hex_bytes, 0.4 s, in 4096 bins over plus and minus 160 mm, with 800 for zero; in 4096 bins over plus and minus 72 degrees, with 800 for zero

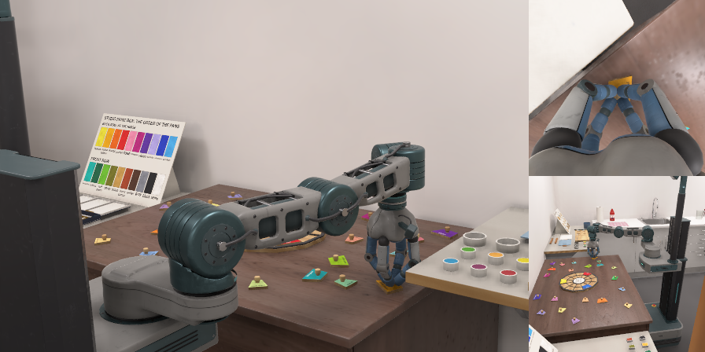R 247 634 1565, 0 100 0, -85 0 52, 7, tips 0 -13 156, 13 0 156, 0 13 156, -13 0 156. Base. Camera 1508, -1 25 97, 100 5 0

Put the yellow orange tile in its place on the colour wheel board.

7E080C6A98007FF93DFFF800800800800800800800800800800800800800800800
